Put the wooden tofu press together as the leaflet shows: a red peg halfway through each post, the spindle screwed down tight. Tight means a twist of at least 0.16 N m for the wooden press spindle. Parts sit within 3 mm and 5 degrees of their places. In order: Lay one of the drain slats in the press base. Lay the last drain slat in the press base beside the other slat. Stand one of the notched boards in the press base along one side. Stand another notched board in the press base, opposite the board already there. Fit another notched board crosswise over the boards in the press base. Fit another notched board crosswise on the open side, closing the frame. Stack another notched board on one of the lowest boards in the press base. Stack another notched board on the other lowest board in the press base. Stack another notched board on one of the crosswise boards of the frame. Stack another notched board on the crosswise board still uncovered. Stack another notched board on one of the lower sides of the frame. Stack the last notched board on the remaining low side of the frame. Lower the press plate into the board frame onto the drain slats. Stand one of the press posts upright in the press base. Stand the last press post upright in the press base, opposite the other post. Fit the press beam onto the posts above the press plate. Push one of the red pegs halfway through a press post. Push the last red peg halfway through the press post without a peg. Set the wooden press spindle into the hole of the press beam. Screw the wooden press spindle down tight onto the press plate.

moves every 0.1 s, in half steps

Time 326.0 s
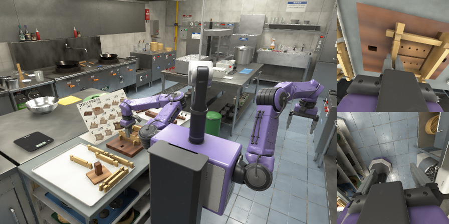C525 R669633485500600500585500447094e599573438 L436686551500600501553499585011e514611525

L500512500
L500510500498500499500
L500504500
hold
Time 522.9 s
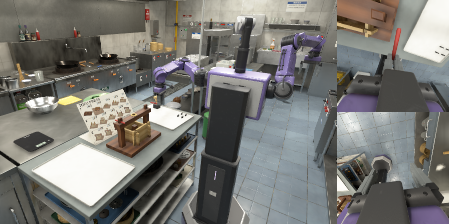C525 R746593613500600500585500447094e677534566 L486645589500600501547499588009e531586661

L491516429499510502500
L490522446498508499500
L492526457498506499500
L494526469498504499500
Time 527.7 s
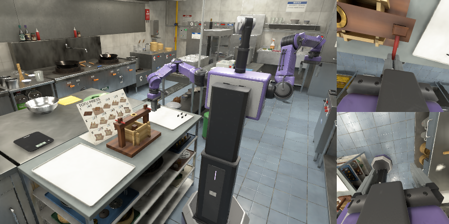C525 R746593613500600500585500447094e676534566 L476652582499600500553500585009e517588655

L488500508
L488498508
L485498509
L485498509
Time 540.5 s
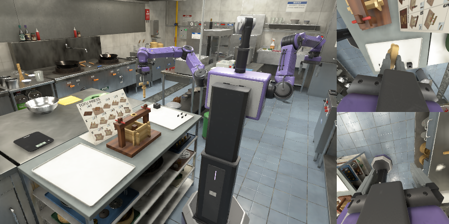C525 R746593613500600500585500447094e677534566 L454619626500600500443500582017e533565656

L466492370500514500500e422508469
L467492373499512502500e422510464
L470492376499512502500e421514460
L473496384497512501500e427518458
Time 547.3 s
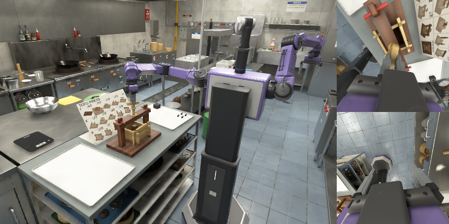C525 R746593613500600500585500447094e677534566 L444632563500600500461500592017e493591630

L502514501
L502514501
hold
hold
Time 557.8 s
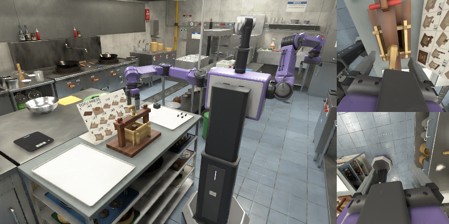C525 R746593613500600500585500447094e677534566 L444639563500600499435500576094e494592631

hold
hold
hold
hold
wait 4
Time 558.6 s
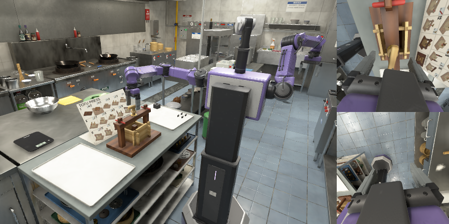C525 R746593613500600500585500447094e677534566 L444639563500600499432500573094e494592631

L500500500500500500497
hold
L500500500500498500497
hold
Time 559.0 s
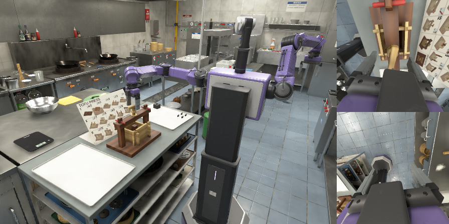C525 R746593613500600500585500447094e677534566 L444639563500600499432500573088e494592631

L500500500500500500497
hold
L500500500500500500497
hold
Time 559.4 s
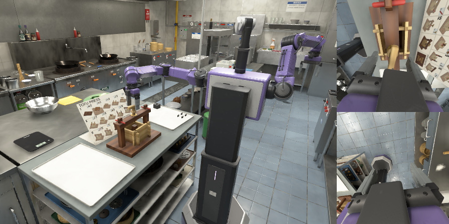C525 R746593613500600500585500447094e677534566 L444639563500600499432500573082e494592631

L501498498500500500497
hold
L501500498500500500497
L500500500
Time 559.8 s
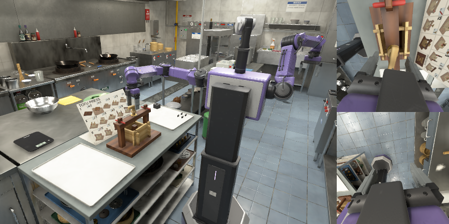C525 R746593613500600500585500447094e677534566 L444638563500600499432500573076e494592631

L500500500502500501497
hold
L500500500500500500497
hold
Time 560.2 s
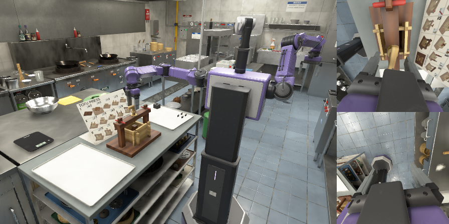C525 R746593613500600500585500447094e677534566 L444638563500600500432500573070e494592631

L500500500500500500497
hold
L500500500500500500497
hold
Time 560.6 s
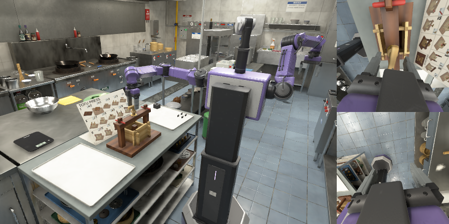C525 R746593613500600500585500447094e677534566 L444638563500600500432500573064e494592631

L500500500500500500497
hold
L500500500500500500497
hold
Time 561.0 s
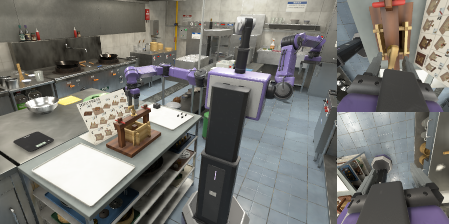C525 R746593613500600500585500447094e677534566 L444639563500600500432500573058e494592631

L500500500500500500497
hold
L500500500500500500497
hold
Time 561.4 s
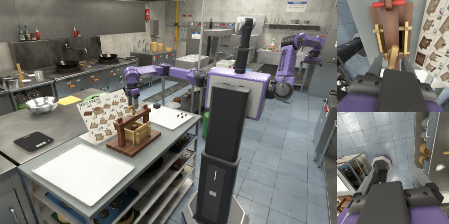C525 R746593613500600500585500447094e677534566 L444639563500600500432500573052e494592631

L500500500500500500497
hold
L502498501500500500497
hold
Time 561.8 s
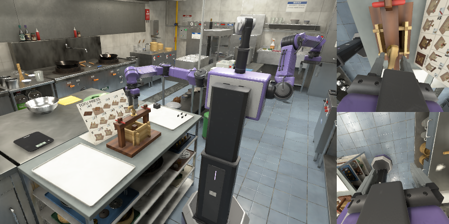C525 R746593613500600500585500447094e677534566 L444638563500600500432500573046e494592631

L501500498500500500497
L501500498
L501500498500500500497
L500500500
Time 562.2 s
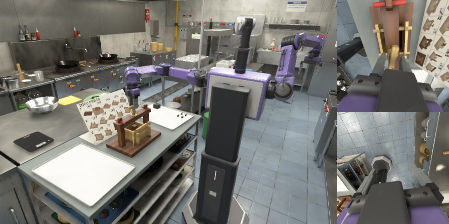C525 R746593613500600500585500447094e677534566 L444638563500600500432500573040e494592631

L500500500500500500497
hold
L500500500500500500497
hold
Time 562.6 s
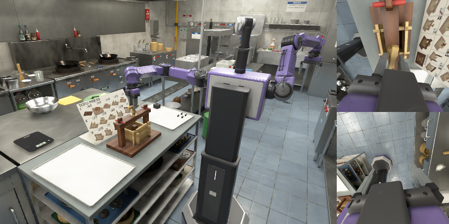C525 R746593613500600500585500447094e677534566 L444639563500600500432500573034e494592631

L500500500500500500497
hold
L500500500500500500497
hold
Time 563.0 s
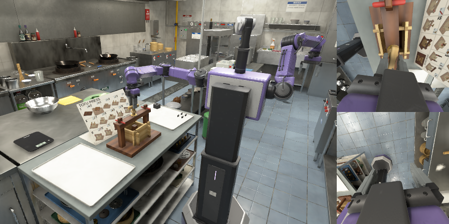C525 R746593613500600500585500447094e677534566 L444639563500600500432500573028e494592631

L500500500500500500497
hold
L500500500500500500497
hold
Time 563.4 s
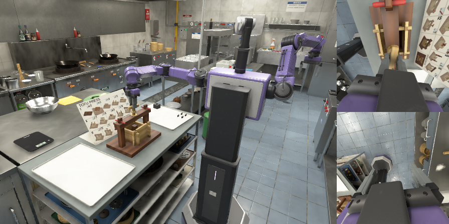C525 R746593613500600500585500447094e677534566 L444639563500600500432500573022e494592631

L500498500500500500497
hold
L500500500500502500497
L501500498500518500500
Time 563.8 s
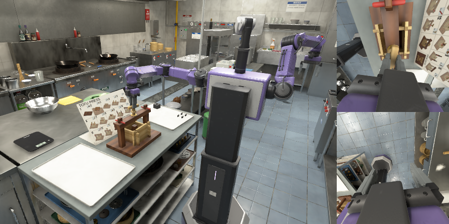C525 R746593613500600500585500447094e677534566 L444638563500600500432500574018e494592631

L501500498500542500497
L501500498500574500500
L502500501500602500500
L500500500500622500500
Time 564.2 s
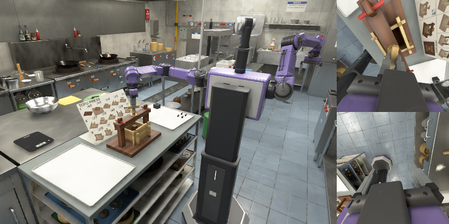C525 R746593613500600500585500447094e677534566 L444639563499600500473500596017e494592631

L500500500500632500500
L501500498498636499500
L501500498498636499500
L501500498498636499500
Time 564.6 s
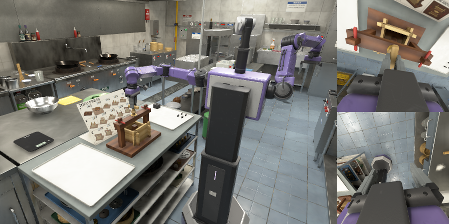C525 R746593613500600500585500447094e677534566 L444639564500600500543500590017e494592631

L501502498500636500500
L503502499500638500500
L503502499500638500500
L500502500498638499500
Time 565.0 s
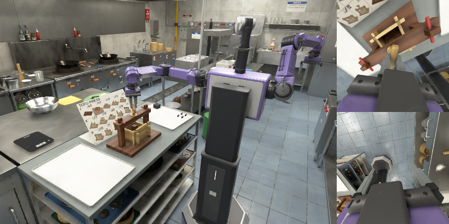C525 R746593613500600500585500447094e677534566 L444639564500600501596500529017e494593631

L500502500498636499500
L500502500498626499500
L500502500500612500500
L501500498500590500500
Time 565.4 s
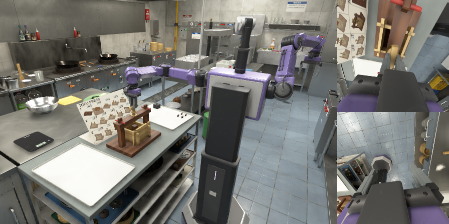C525 R746593613500600500585500447094e677534566 L445639564500600500585500447017e494593631

L501500498500570500500e500496500
L498500499500544500500e502494501
L498500499
hold
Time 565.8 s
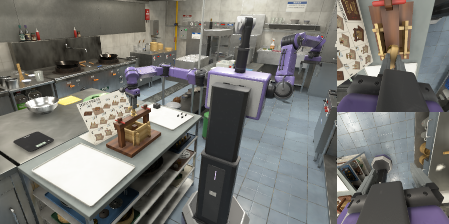C525 R746593613500600500585500447094e677533566 L445639564500600500568500427017e494592631

hold
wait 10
L499500497500500500540
L499500497500500500540
L501500498500500500540
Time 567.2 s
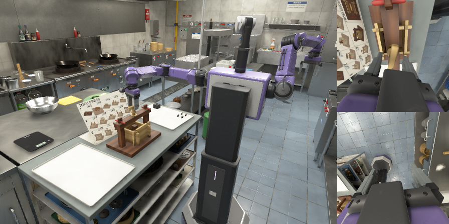C525 R746593613500600500585500447094e677533566 L445639563500600500568500427057e494592630

L500500500500500500538
hold
hold
L500500500500494500500
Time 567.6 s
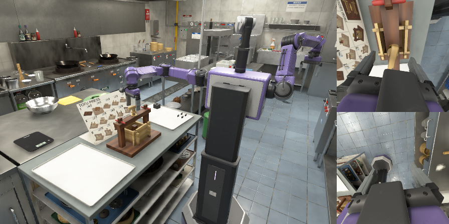C525 R746593613500600500585500447094e677533566 L445639563500600500568500427094e494592630

L500500500500472500500
L500500500500444500500
L500500500500414500500
L500500500500390500500
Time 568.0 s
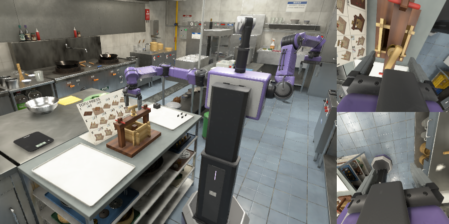C525 R746593613500600500585500447094e677533566 L445639564500600500586500449094e494592631

L500500500500374500500
L500500500500368500500
L500500500500364500500
L500500500500364500500
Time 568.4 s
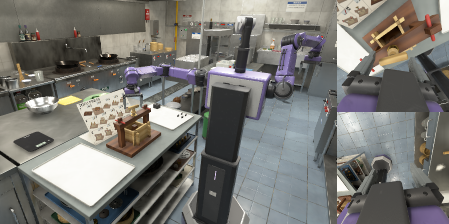C525 R746593613500600500585500447094e677533566 L444639564500600500594500535094e494592631

L500500500500364500500
L500500500500364500500
L500500500500362500500
L500500500500362500500
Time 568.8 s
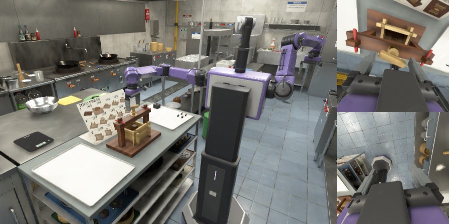C525 R746593613500600500585500447094e677533566 L444639563500600500536500593094e494592631

L500500500500364500500
L500500500502368501500
L500500500502380501500
L500498500500396500500
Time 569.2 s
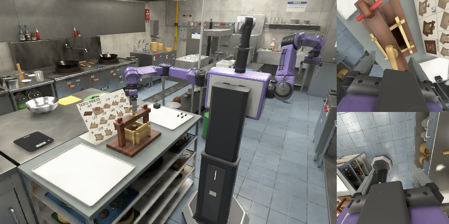C525 R746593613500600500585500447094e677533566 L444639563499600500468500595094e494592631

L500498500500418500500
L500498500500440500500
L502500501500466500500
hold
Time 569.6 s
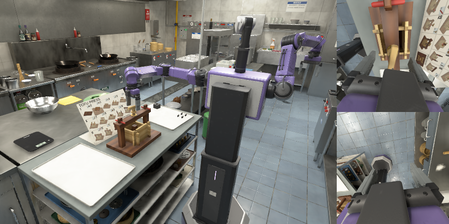C525 R746593613500600500585500447094e677533566 L444639563500600500432500573094e494592631

hold
L500500500500500500497
hold
L500500500500502500497
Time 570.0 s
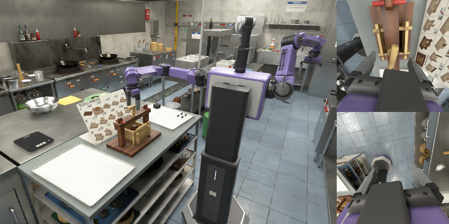C525 R746593613500600500585500447094e677533566 L444639563500600500431500573091e494592631

hold
L501500498500500500497
hold
L500500500500500500497
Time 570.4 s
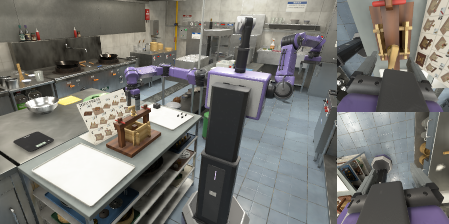C525 R746593613500600500585500447094e677533566 L444639563500600500431500573082e494592631

hold
L500500500500500500497
hold
L500498500500500500497
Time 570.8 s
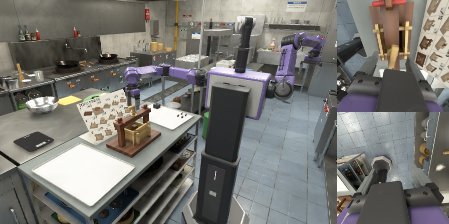C525 R746593613500600500585500447094e677533566 L444639563500600500432500573076e494592631

hold
L500498500500500500497
hold
L500500500500500500497
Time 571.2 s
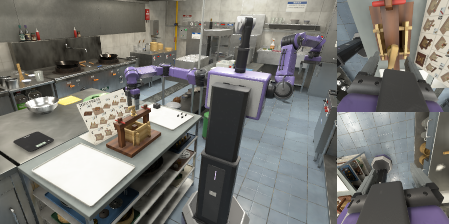C525 R746593613500600500585500447094e677533566 L444639563500600500432500573073e494592631

hold
L500500500500500500497
hold
L501500498500500500497
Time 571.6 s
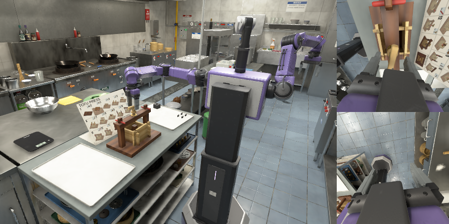C525 R746593613500600500585500447094e677533566 L444639563500600500432500573064e494592631

hold
L501500498500500500497
L500500500
L500500500500500500497
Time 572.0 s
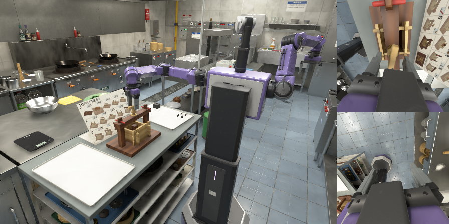C525 R746593613500600500585500447094e677533566 L444639563500600500432500573058e494592631

hold
L500500500500500500497
hold
L500500500500500500497
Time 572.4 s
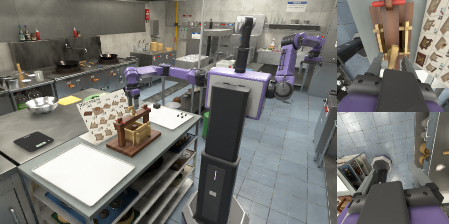C525 R746593613500600500585500447094e677533566 L444639563500600500432500573052e494592631

hold
L500500500500500500497
hold
L500500500500500500497
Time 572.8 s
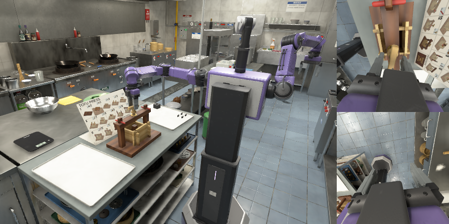C525 R746593613500600500585500447094e677533566 L444639563500600500432500573049e494592631

hold
L500500500500500500497
hold
L500498500500500500497
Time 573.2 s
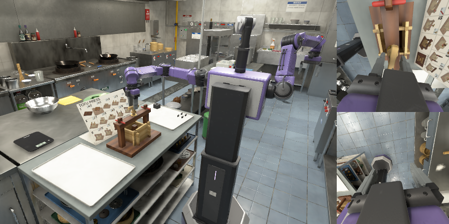C525 R746593613500600500585500447094e677533566 L444639563500600500432500573040e494592631

hold
L500500500500500500497
hold
L500500500500500500497
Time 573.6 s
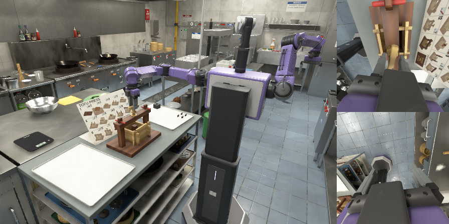C525 R746593613500600500585500447094e677533566 L444639563500600500432500573034e494592631

hold
L500500500500500500497
L501500498
L501500498500500500497
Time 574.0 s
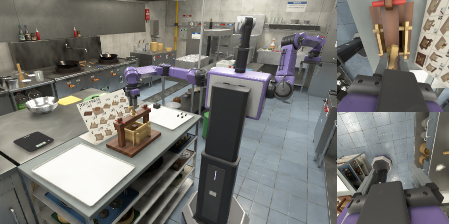C525 R746593613500600500585500447094e677533566 L444639563500600500432500573031e494592631

hold
L500500500500500500497
hold
L500500500500500500497
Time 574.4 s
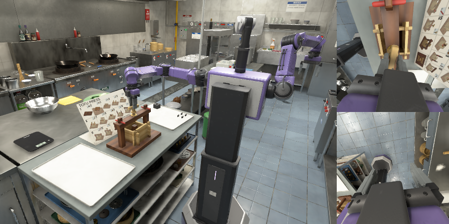C525 R746593613500600500585500447094e677533566 L444639563500600500432500573022e494592631

hold
L500498500502500501497
hold
L500500500500508500497
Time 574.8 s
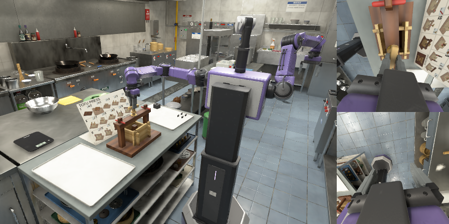C525 R746593613500600500585500447094e677533566 L444639563500600500432500573018e494592630

L500500500500528500500
L500500500500556500497
L500500500500586500500
L501500498500610500500
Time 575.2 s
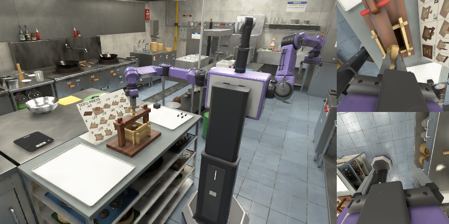C525 R746593613500600500585500447094e677533566 L444639563500600500463500593017e494592630

L501502498500624500500
L501502498500632500500
L500502500500636500500
L500502500500638500500
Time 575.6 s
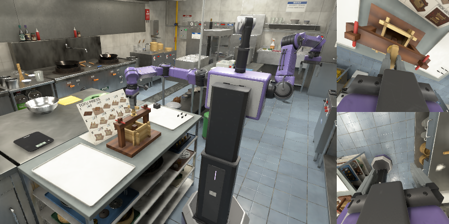C525 R746593613500600500585500447094e677533566 L444639564500600501541500591017e494593630

L500500500500638500500
L498500499500638500500
L498502499500638500500
Re500502500 L500502500499636502500e501494503
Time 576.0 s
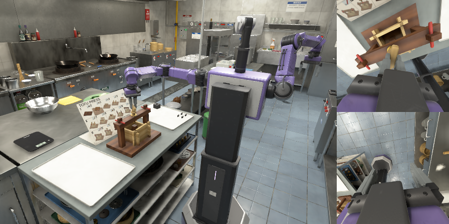C525 R746593613500600500585500447094e677533566 L444640564500600500595500530017e494593630

L501502498499636502500e501494503
L501500498500632500500
L499500497500622500500
L498502499500604500500
